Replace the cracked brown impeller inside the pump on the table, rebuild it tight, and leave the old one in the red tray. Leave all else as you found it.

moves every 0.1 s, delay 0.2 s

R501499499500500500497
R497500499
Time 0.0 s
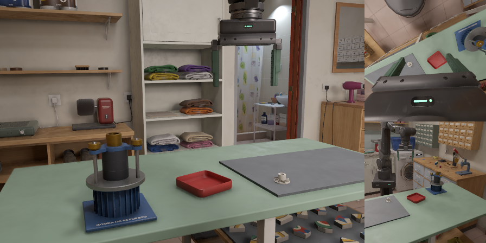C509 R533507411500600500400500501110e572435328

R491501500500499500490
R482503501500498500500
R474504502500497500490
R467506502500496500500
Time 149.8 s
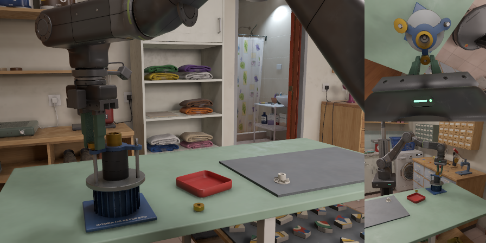C509 R454538407500600500588500453025e522465345

R501499499500461500500
R501499499500461500500
R501499499500462500500
R501499499500462500500
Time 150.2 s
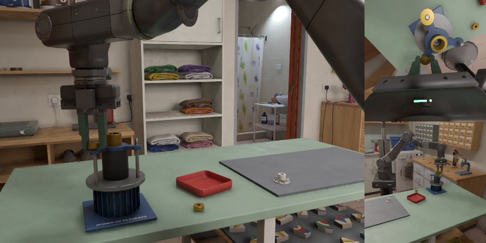C509 R454538407500600500599500511025e522465345

R501499499500469500500
R501499499500484500500
hold
hold
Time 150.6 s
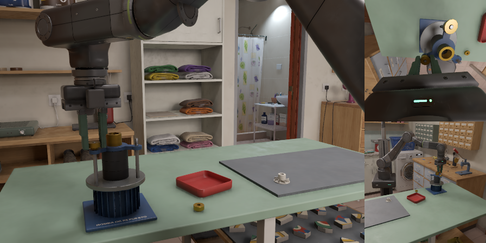C509 R454538407500600500586500551025e522465345

hold
hold
R501498499
hold
R501497499
hold
R501499499
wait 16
R501499499500500500514
hold
hold
hold
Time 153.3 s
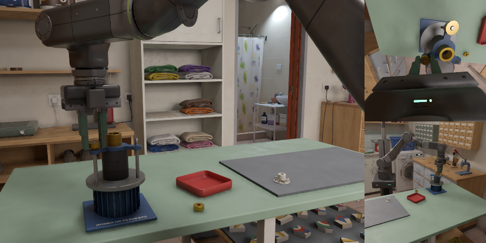C509 R454538407500600500586500551037e522465345

hold
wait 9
R501499499500505500500
R501499499500517500500
R501499499500526500500
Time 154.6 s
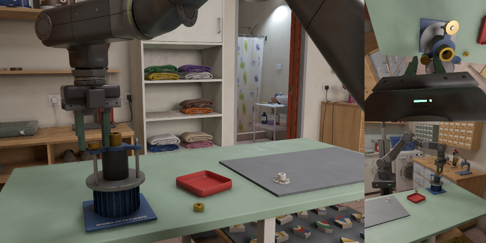C509 R454538407500600500587500549039e522465345

R501499499500529500500
R501499499500530500500
R501499499501530500500
R502499499501530500500
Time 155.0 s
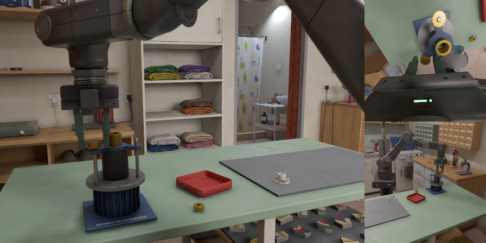C509 R453538407500600500600500508039e522465346

R502499499500530500500
R501499499500530500500
R501499499500530500500
R501499499500530501500
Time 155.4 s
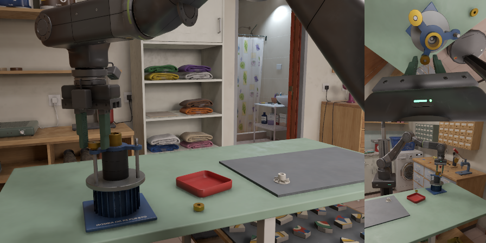C509 R454538407501600500594500467039e522465345

R501499500500529501500
R501499500500529500500
R501499499500530500500
R501499499500530500500
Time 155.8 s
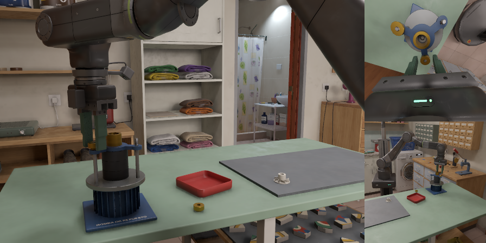C509 R454538407500600500570500429039e522465345

R501499499500530500500
R501499499500530500500
R501499499500530500500
R501499499500530500500
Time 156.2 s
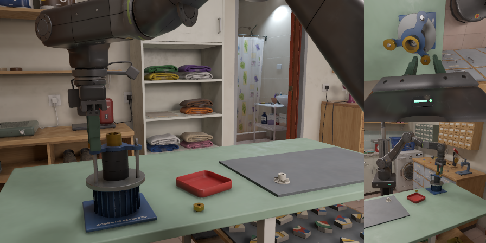C509 R453538407500600500524500403039e522465345

R501499498500529500500
R501499498500529500500
R501499499500530500500
R501499500500530500500
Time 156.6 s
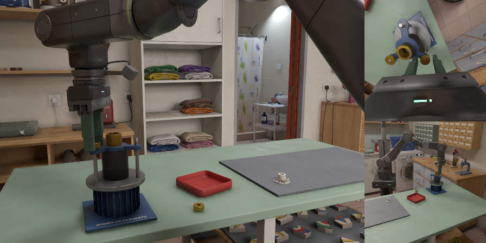C509 R453538407500600500479500402039e522465345

R501499500500530500500
R501499499500530500500
R501499499500530500500
R501499499500530500500
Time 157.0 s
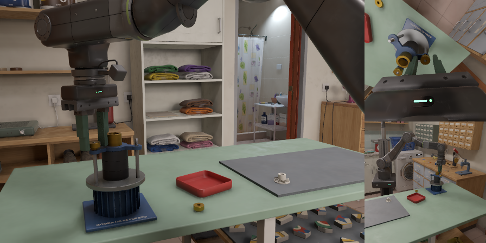C509 R453538407500600500437500422039e521465346

R501499499500525500500
R501499499500513500500
hold
hold
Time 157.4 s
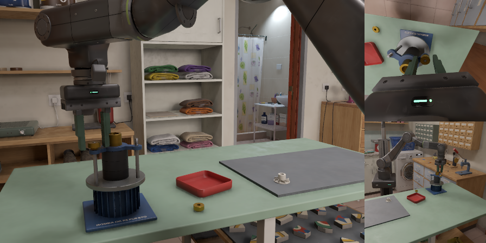C509 R453538407501600500415500448039e521465346

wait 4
R502499499501500500496
hold
hold
hold
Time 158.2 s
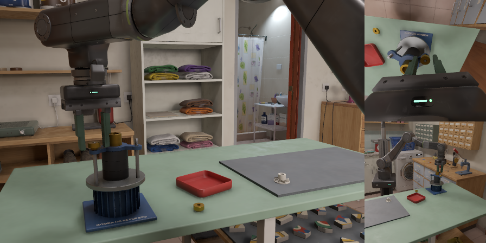C509 R454538407501600500414501449039e522465345

R500499499500500501496
hold
R501499499500500500496
hold
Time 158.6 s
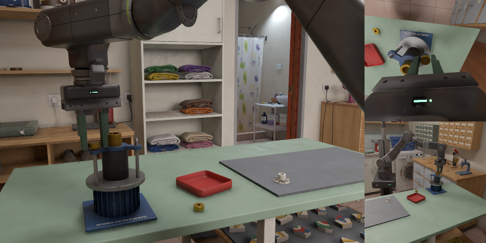C509 R453538407500600500414500449031e522465345

R501499499500500500496
hold
R501499499500500500496
hold
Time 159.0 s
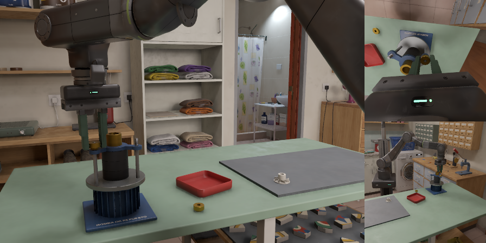C509 R453538407500600500414500449025e522465345

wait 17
R501499499500494500500
R501499499500478500500
R501499499500466500500
R501499499500462500500
R501499499500461500500
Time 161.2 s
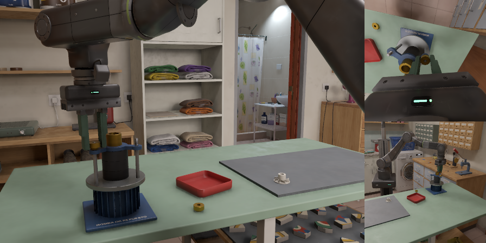C509 R453538407500600500423500436025e522465345

R501499499500461500500
R501499499500462500500
R501499499500462500500
R501499499500461500500
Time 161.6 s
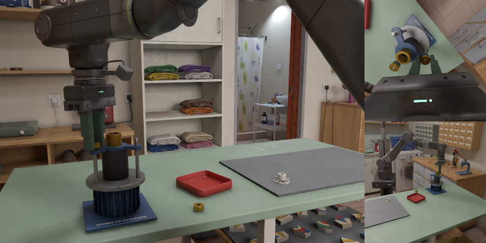C509 R453538407500600500472500404025e522465345

R501499499500461500500
R501499499500462500500
R501499499500462500500
R501499499500461500500
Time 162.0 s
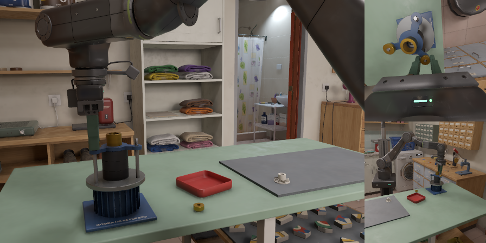C509 R453538407500600500538500407025e522465345

R501499499500461500500
R501499499500462500500
R501499499500462499500
R501499499500461499500
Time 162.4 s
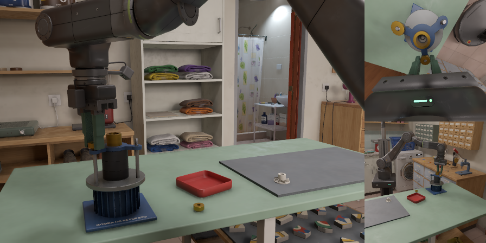C509 R453538407500600500583500445025e522464345

R501499499500461500500
R501499499500462500500
R501499499500462500500
R501499499500461500500
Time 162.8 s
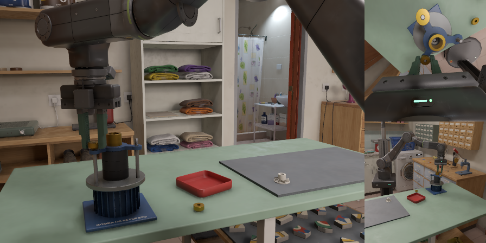C509 R454538407500600500600500494025e522465345

R501499499500467500500
R501499499500483500500
hold
hold
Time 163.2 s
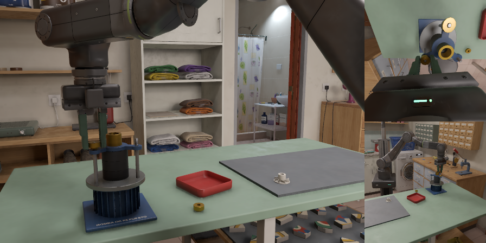C509 R454538407500600500586500550025e522465345

hold
hold
R501498499
hold
hold
R502497499
hold
R501499499
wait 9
R502499499
hold
hold
hold
R501499499
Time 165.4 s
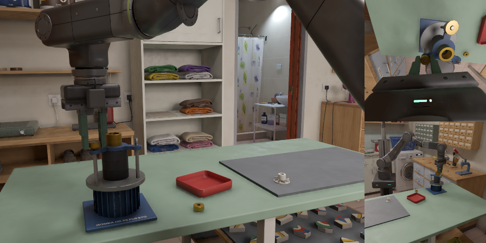C509 R454538407500600500586500551025e522465345

hold
hold
R501499499500500500514
hold
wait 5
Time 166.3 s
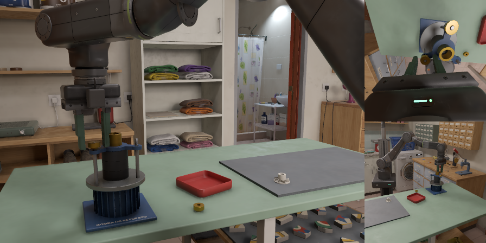C509 R454538407500600500586500551039e522465345

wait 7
R501499499500505500500
R501499499500517500500
R501499499500526500500
R501499499500529500500
R501499499500530500500
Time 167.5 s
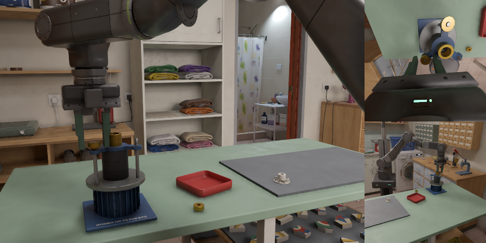C509 R454538407500600500595500530039e522465345

R501499499501530500500
R501499499501530500500
R501499499500530500500
R502499500500530500500
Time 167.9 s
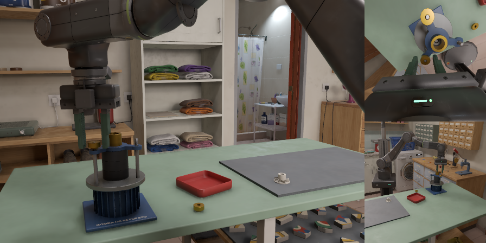C509 R453538407501600501599500484039e522465345

R502499500500530500500
R501499499500530501500
R501499498500529501500
R501499499500529500500
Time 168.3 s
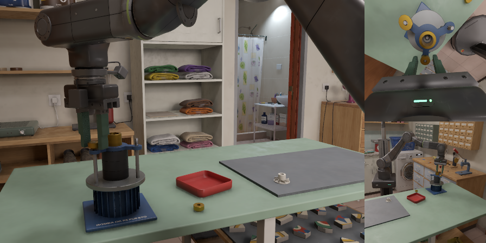C509 R453538407500600500581500441039e522465345

R500499499500530500500
R500499499500530500500
R501499499500530500500
R501499499500530500500
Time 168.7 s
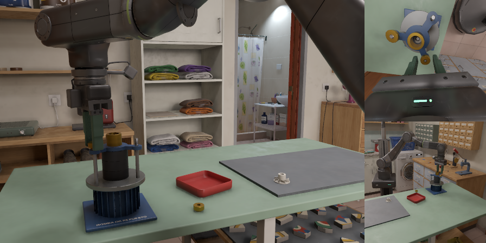C509 R453538407500600500546500411039e522465345

R501499499500530500500
R501499499500530500500
R502499499500529500500
R502499499500529500500
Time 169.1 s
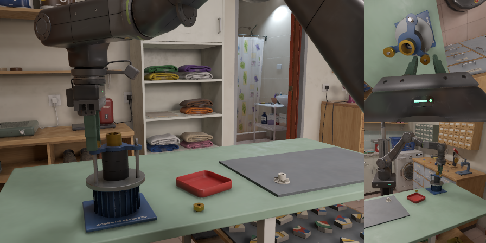C509 R453538407500600500501500400039e521465345

R501499499500530500500
R501499499500530500500
R501499499500530500500
R501499499500530500500
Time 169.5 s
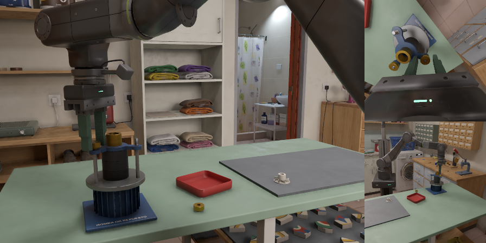C509 R453538407501600500456500410039e521465346

R501499500500530500500
R501499500500530500500
R501499499500525500500
R501499498500513500500
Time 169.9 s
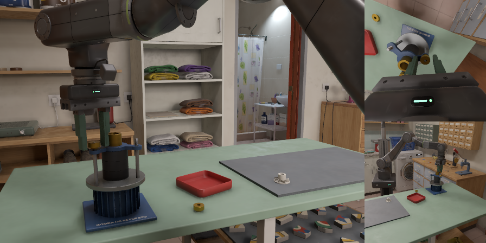C509 R453538407501600499420500440039e521465346

hold
hold
hold
hold
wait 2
